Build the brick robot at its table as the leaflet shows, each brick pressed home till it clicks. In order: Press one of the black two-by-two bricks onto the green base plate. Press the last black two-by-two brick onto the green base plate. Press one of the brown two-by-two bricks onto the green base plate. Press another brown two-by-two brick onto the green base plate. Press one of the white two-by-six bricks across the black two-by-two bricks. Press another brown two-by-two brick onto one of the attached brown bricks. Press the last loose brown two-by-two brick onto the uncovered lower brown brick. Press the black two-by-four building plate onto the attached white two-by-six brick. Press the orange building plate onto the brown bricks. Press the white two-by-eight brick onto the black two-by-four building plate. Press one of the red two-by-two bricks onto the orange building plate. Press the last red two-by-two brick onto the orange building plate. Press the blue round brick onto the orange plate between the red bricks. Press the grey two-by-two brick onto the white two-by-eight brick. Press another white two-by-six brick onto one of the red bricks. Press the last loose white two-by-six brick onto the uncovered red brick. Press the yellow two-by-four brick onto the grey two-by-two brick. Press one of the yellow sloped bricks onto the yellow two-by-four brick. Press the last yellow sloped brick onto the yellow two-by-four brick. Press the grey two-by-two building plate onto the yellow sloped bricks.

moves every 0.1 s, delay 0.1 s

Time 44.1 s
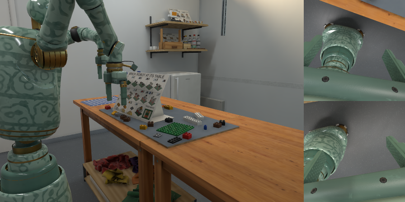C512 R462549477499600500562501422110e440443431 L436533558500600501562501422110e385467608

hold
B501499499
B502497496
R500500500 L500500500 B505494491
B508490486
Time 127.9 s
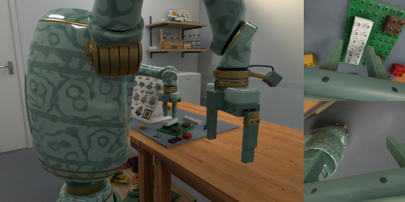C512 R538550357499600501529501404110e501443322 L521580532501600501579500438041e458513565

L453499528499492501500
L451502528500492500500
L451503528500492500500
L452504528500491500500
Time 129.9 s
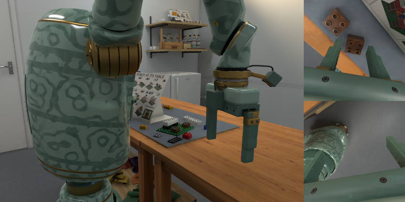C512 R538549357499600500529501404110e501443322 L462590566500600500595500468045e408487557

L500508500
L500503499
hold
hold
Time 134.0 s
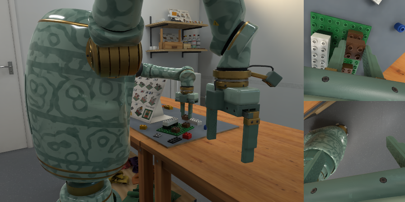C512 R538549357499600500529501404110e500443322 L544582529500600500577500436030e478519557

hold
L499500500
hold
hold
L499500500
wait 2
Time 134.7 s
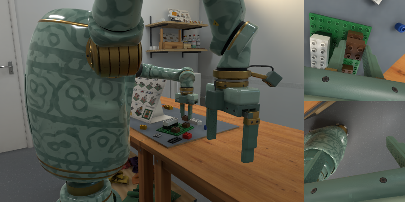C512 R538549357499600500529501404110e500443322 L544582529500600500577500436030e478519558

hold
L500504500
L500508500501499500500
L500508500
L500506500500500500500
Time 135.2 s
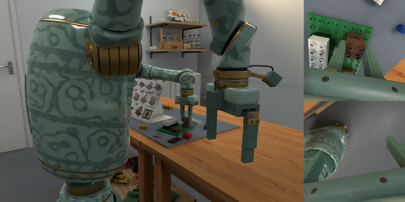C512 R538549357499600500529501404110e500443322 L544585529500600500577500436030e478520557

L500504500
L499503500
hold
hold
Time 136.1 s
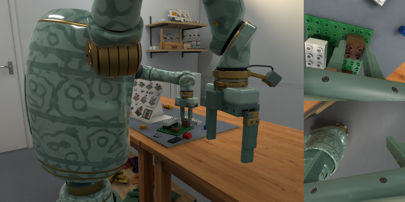C512 R538549357499600501529501404110e500443322 L544587529500600500577500436030e478521557

hold
hold
L499505500
L499501500500500500515
L499500500
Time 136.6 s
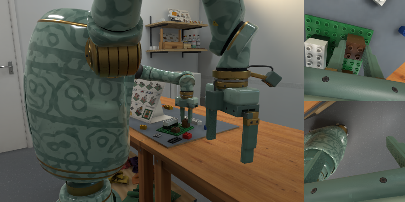C512 R538550357499600501529501404110e501443322 L544587529500600500577500436030e478521557

hold
hold
L500497500
L500488500
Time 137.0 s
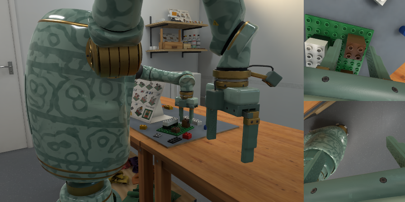C512 R538549357499600500529501404110e500443322 L544587529500600500577500436045e478521557

L498477500500498500500
L490468500500493500500
L479467500500487500500
L465476502500484501500
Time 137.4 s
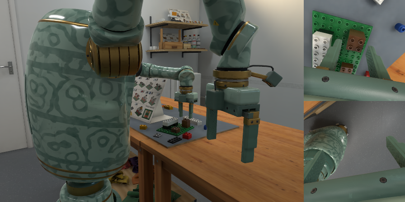C512 R538549357499600500529501404110e500443322 L542579529500600501580500440045e477517559

L454488504499482501500
L449496509499481501500
L449499515500482500500
L451500521500482500500
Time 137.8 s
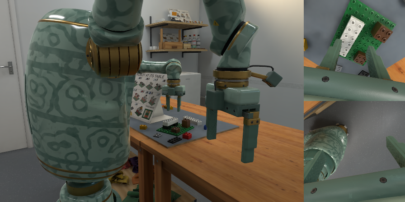C512 R538549357499600501529501404110e500443322 L525572531500600500592500462045e461513565

L452500525499482501500
L454500527499482501500
L456500529500481501500
L457500530500481501500
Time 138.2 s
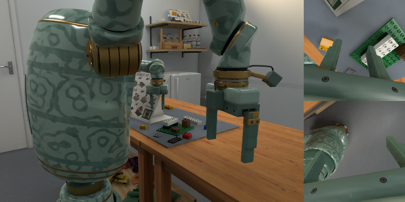C512 R538549357499600501529501404110e500443322 L505572541500600500599500488045e438505567

L457500531500482500500
L458500532500482500500
L458500532500482500500
L458500532500482501500
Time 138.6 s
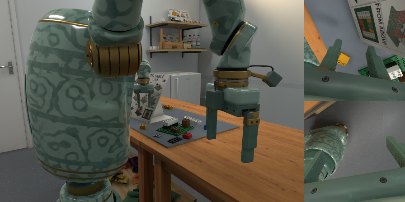C512 R538549357499600501529501404110e500443322 L487572555500600500599500515045e419493562

L458501532500482501500
L459504531500482500500
L461508529500483500500
L467511524500485500500e487497491
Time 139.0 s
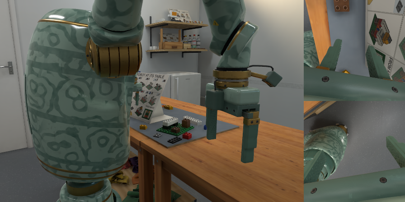C512 R538549357499600501529501404110e500443322 L469573568500600500591500541045e406484555

L475514518500488500500e492502495
L485517512501491500500e498505500
L491516506501493501500
L496510502500496500500
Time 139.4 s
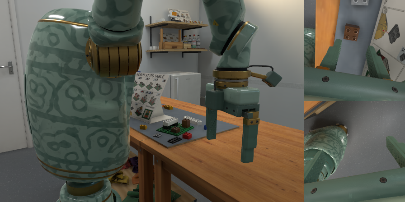C512 R538549357499600501529501404110e500443322 L458579577500600500582500558045e403484553

hold
hold
hold
hold
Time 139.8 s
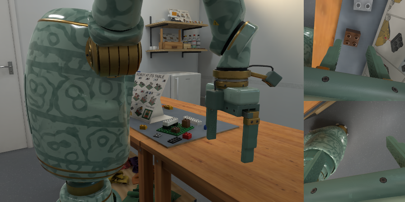C512 R538549357499600500529501404110e501443322 L457582577500600500580500560045e403484553

hold
L501499500
hold
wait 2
L496509498
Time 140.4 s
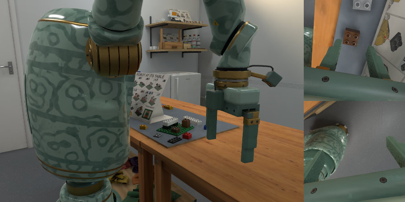C512 R538549357499600500529501404110e501443322 L457582577500600500580500560045e403485553

L493518497501501501500
L495523498
L498524499
L500518500
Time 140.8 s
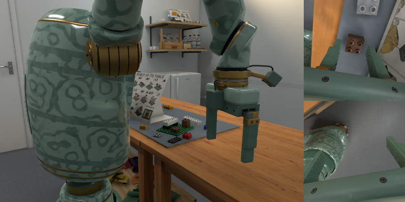C512 R538549357499600500529501404110e501443322 L455589577499600501580500560045e405486555

L500509500
hold
hold
L500500500
L500500500500500500485
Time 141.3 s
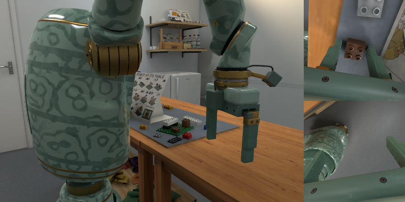C512 R538549357499600500529501404110e501443322 L455593577499600501580500560045e407488557

hold
hold
hold
L500500500500500500490
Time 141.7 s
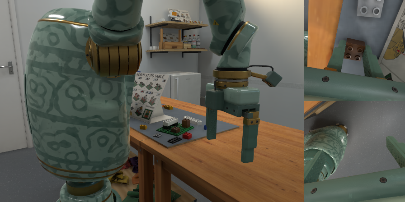C512 R538549357499600500529501404110e501443322 L455593577499600501580500560031e407488557

L500500500500500500490
L500500500500500500490
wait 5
L499487500
L501475498
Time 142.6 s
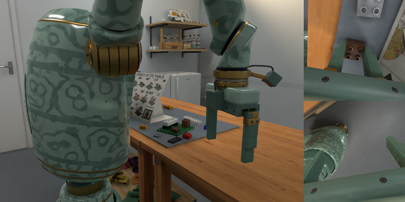C512 R538549357499600500529501404110e501443322 L455593577499600501580500560030e407488557

L511472489499499500500e490494493
L524476478499497500500
L534483471500496500500
L538489466500497500500
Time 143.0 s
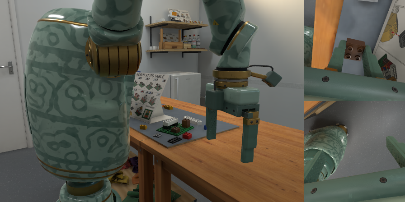C512 R538549357499600500529501404110e501443322 L460583572500600500579500561030e404486554

L540493463499497500500
L541495463499496500500
L541496463500496500500
L541496463500497499500
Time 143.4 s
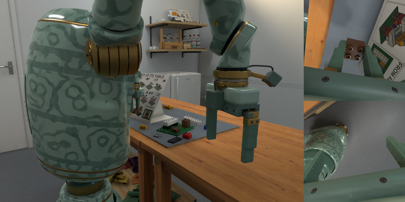C512 R538549357499600500529501404110e501443322 L477579557499600500575501566030e413491560

L541496463500497499500
L541496463499496500500
L540496464499496500500
L540496464500497500500
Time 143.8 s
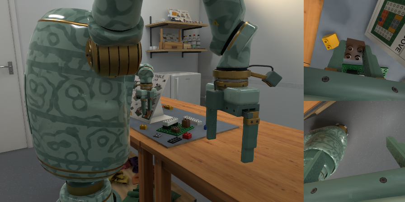C512 R538549357499600500529501404110e501443322 L495578541500600500572500570030e430502566

L541496463500497499500e555522500
L541497463500497499500
L541498464500497499500
L538500465500496500500
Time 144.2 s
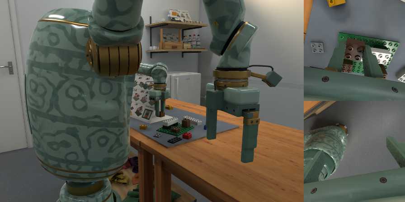C512 R538549357499600500529501404110e501443322 L512576525500600500568500573030e453512566

L533503470500497500500
L526507476500498499500
L516512485
L507515493499499499500
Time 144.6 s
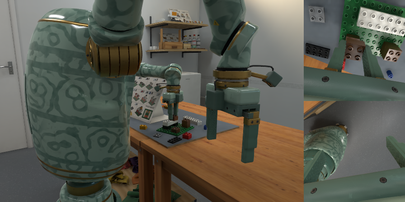C512 R538549357499600500529501404110e501443322 L527578512500600500565500576030e473518560

L502510498
L500504500
hold
hold
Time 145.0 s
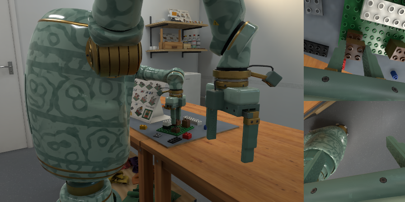C512 R538549357499600500529501404110e501443322 L529582510501600499564500577030e475521558

L498501501501500501500
L496503501
L497505500501500500500
L498507500
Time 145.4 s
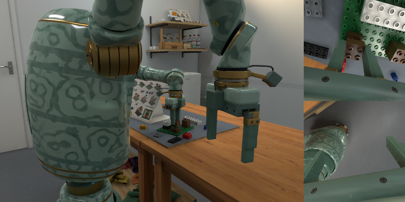C512 R538549357499600500529501404110e501443322 L528583510500600500564500577030e474521558

L499507500
L500505500
L500504500
L500503500
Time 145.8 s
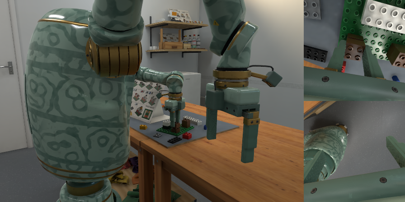C512 R538549357499600500529501404110e501443322 L528586510500600501564499577030e474522558

hold
hold
L500504500
L500507500
L500509500
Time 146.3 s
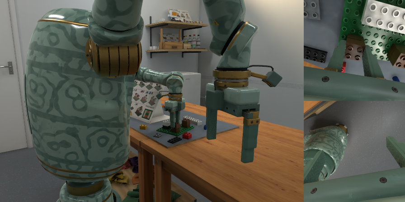C512 R538549357499600500529501404110e501443322 L528587510500600501564499577030e474523558

L500509500
L500509500
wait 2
L500504500
L499500500500500500515
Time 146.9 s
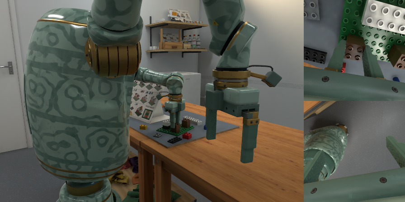C512 R538549357499600501529501404110e501443322 L528587510500600501564499577030e474523558

L500499500
hold
hold
hold
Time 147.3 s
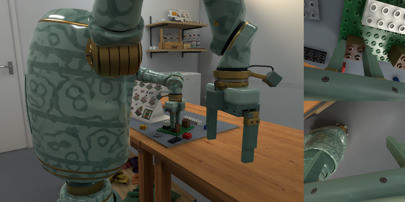C512 R538549357499600500529501404110e500443322 L528587510500600501564499577030e474523558

hold
L499498500
L499489500500501500500
L500479500500503500500
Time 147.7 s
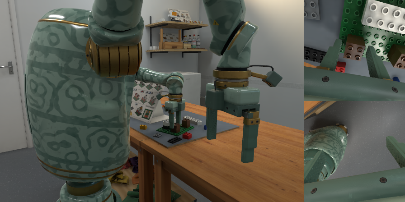C512 R538549357499600500529501404110e500443322 L528587510500600501564499577045e474523558

L500478499500509500500
L499483498500514500500
L499486496500518500500
L499487494500518500500
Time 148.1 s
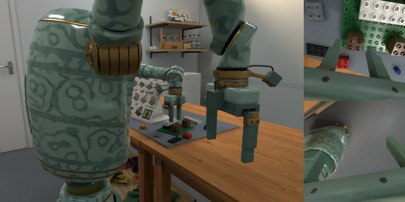C512 R538549357499600500529501404110e501443322 L528579510500600501573499568045e475518559

L498489491500518500500
L498491489500518501500
L498492488500519501500
L498494486500519500500
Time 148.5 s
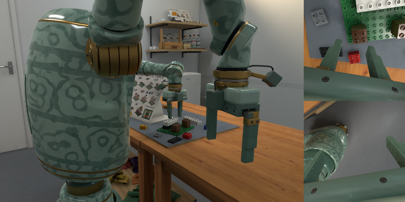C512 R538549357499600500529501404110e501443322 L527574507500600501589499546045e477515559

L497496485500518500500
L498497486499518500500
L498498486499518500500
L498499486500518500500
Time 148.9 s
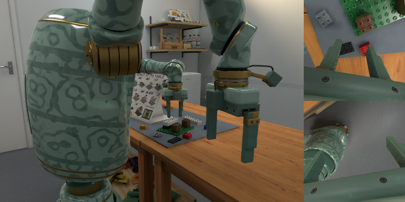C512 R538549357499600500529501404110e501443322 L526572500500600500598500520045e481513557

L498500485500518500500
L497501485500518500500
L497502485500518500500
L498504486500518500500
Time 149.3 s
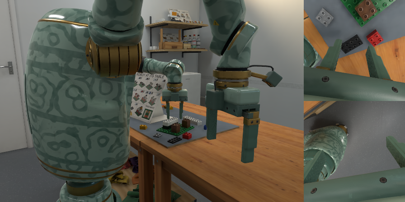C512 R538549357499600500529501404110e501443322 L525572494500600500600500493045e486512555

L498506487500518500500
L498507488499518500500
L498509489499518500500
L498510491500518500500
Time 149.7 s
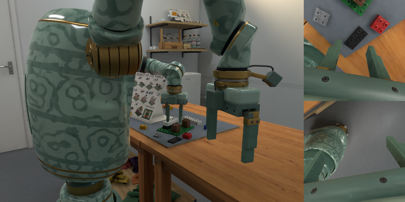C512 R538549357499600500529501404110e501443322 L524575489500600500594500466045e490513552

L499512493500518500500
L499513495500518500500
L499514497500518500500
L499512498500517500500
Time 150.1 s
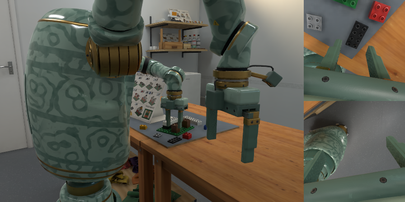C512 R538549357499600500529501404110e501443322 L524580485500600500582500442045e493514550

L500507499500511500500
hold
L500500500
hold
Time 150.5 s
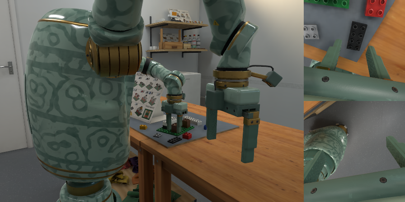C512 R538549357499600500529501404110e501443322 L524584485500600500571500429045e494514549

L500501500
L502510500499500499500
L504520500
L503523501
L501521500
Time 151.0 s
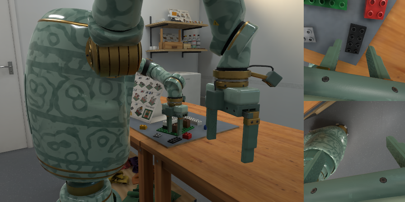C512 R538549357499600500529501404110e501443322 L525588485500600500571499429045e493517548

L500515500
L499508500
L500503500
hold
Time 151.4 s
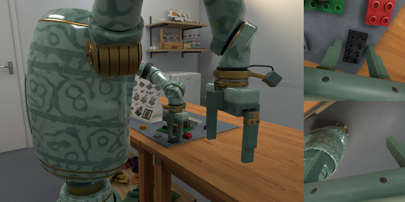C512 R538549357499600500529501404110e501443322 L525595485500600499571499429045e493520547

hold
L499500500500500500485
hold
hold
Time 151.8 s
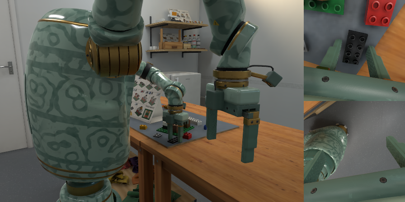C512 R538549357499600500529501404110e501443322 L525595485500600499571499429044e493521547

hold
L500499500500500500490
L500499500500500500490
L500499500500500500490
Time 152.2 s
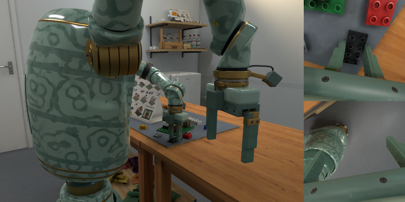C512 R538549357499600500529501404110e501443322 L525595485500600500571499429031e493521547

hold
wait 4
L499488500
L499476501
L499467508500499500500
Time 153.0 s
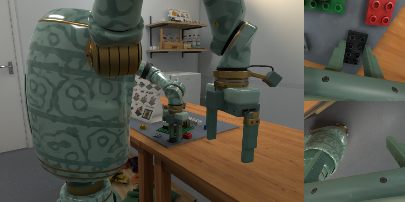C512 R538550357499600500529501404110e501443322 L525593485500600499571499429031e493520548

L499464517500498501500e488481514
L497468531500498501500
L496475543501497501500
L497483550501497501500
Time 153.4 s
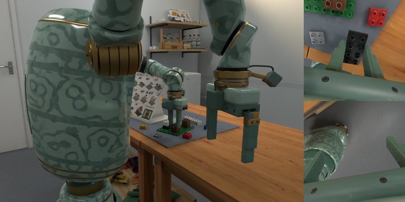C512 R538550357499600501529501404110e501443322 L525579492500600499572499431031e488511554

L497489552
L496494552500498501500
L496497550501497501500
L497501543
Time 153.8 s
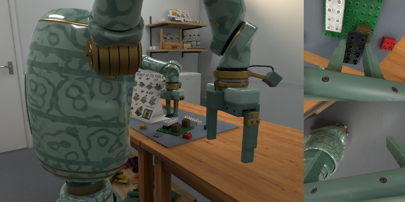C512 R538550357499600501529501404110e501443322 L524574514499600499575500433031e472505563

L498506534501498500500
L499512521
L499515509
L499510502
